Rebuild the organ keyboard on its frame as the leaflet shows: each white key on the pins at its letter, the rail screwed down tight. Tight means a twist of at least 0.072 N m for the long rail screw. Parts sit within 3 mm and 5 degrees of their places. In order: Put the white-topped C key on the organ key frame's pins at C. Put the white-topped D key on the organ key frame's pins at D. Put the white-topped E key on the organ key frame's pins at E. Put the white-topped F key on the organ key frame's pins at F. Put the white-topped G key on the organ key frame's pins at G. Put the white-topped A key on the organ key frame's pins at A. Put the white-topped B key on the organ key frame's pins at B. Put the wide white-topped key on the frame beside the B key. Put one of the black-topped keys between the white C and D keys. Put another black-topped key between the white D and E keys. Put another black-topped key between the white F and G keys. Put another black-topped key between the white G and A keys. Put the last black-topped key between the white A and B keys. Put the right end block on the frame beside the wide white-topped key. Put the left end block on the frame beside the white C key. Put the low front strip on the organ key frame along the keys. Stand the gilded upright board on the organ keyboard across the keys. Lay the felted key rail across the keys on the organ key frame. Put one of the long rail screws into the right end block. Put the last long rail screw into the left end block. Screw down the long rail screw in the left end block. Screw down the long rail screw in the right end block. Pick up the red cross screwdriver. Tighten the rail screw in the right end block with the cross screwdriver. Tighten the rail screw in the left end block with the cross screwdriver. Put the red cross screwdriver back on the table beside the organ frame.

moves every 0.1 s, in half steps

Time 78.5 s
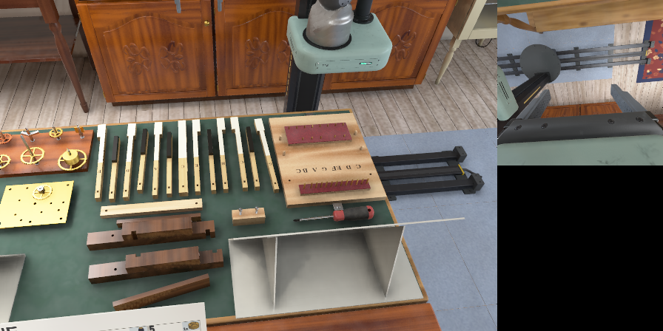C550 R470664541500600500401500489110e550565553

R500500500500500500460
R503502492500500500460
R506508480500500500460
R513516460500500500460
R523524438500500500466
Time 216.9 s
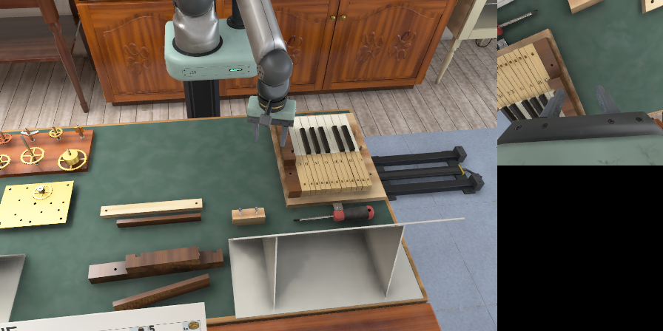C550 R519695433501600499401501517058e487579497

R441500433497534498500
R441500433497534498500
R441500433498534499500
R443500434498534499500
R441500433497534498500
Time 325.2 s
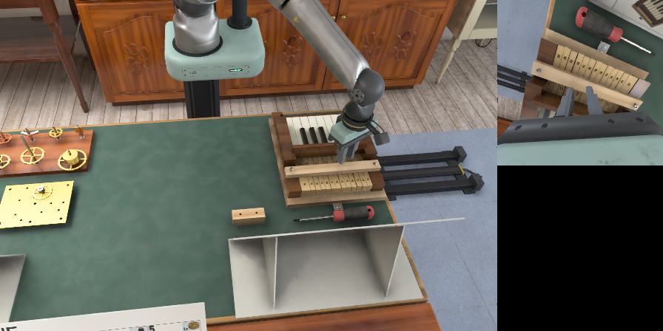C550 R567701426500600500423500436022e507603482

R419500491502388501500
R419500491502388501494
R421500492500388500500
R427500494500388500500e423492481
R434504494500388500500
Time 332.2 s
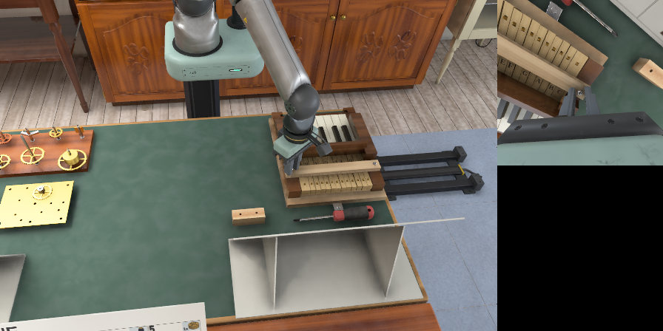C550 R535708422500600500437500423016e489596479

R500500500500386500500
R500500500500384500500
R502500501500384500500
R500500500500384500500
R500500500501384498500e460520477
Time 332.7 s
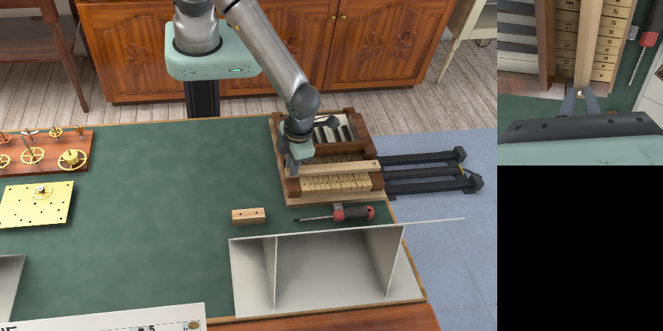C550 R535708422500600500542500409016e481599474

R500500500501386498500
R498500499500386500500
R500500500500392500484
R500502500499434497500
R500502500498478499500
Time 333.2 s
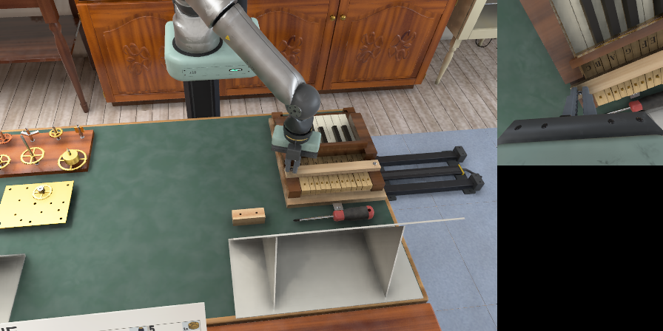C550 R535708422500600500598500481008e472604469

hold
R500502500500508500500
R500502500500550500500
R500502500502594501500
R500502500502614501500
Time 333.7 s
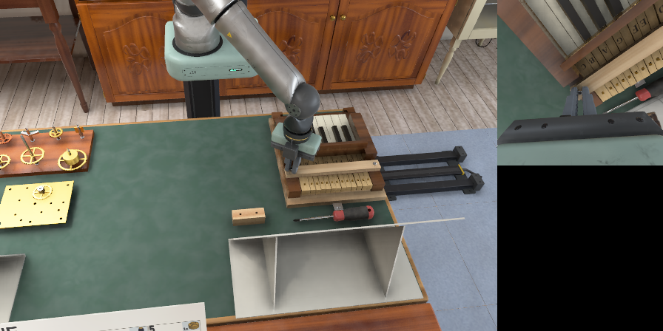C550 R535708422500600500585500448008e475602471

R500502500500616500500
R500502500499616502500
R500502500501616503500
R500502500500616500500
R500502500500616500500e528490516
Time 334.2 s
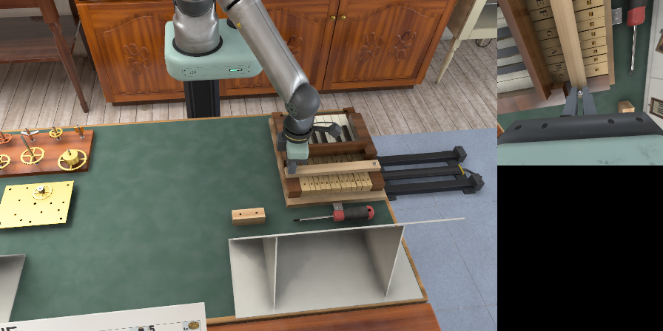C550 R535708422500600500490500400008e485597477

R500502500502616501500
R500502500502616501500
R500502500499616502500
R500502500499616502500
R500502500500616500500
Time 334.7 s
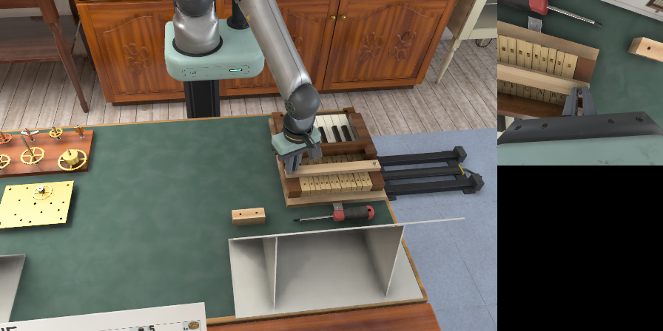C550 R535708422500600500406500466008e494595482

R500502500500616500500
R500502500502616501500
R500502500502616501500
R500502500499616502500
R500502500499614502500
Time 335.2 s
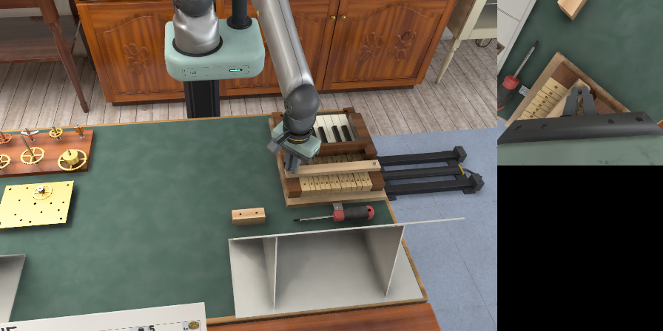C550 R535708422500600500429500570008e503595487

R500502500500614500500
R500502500500616500500
R500502500501616503500
R500500500501608503500
R500500500500566500500
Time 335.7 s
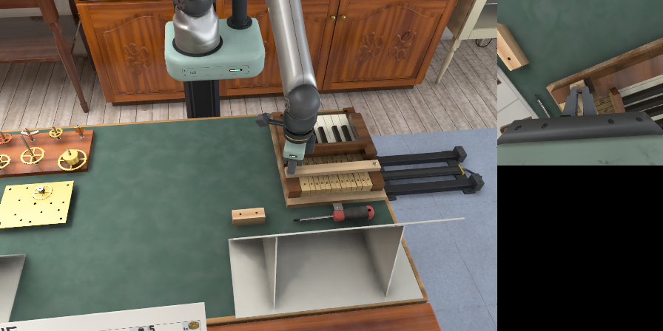C550 R535708422500600500529500596008e513597492

R500500500500522500500
hold
hold
R500500500500500500514
R500500500500500500508
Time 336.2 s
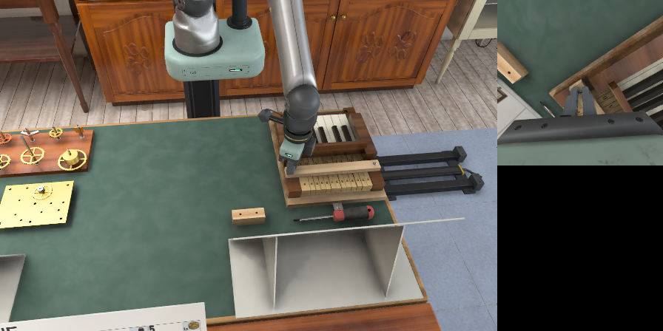C550 R535708422500600500539500592010e514597493

hold
hold
R500500500500492500500
R500500500500450500500
R500500500500406500500
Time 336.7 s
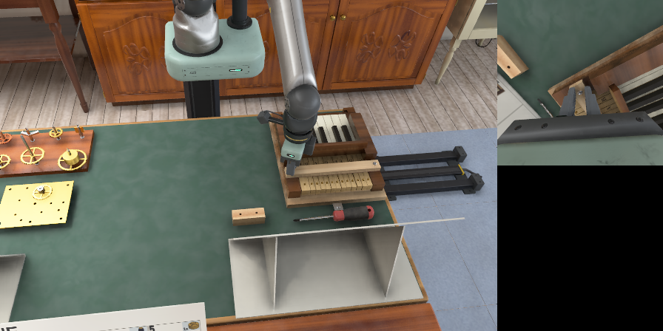C550 R535708422500600500523500597016e513596492

R498500499500388500500e459490479
R500500500501384498500
R500500500501384498500
R502500501501384498500
R500500500500384500500
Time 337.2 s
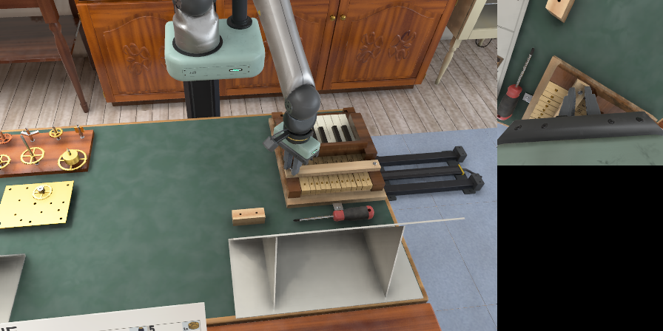C550 R535708422500600501423500564016e502595486

R498500499498384499500
R500500500501384498500
R500500500501384498500
R500500500500384500500
R500500500500384500500
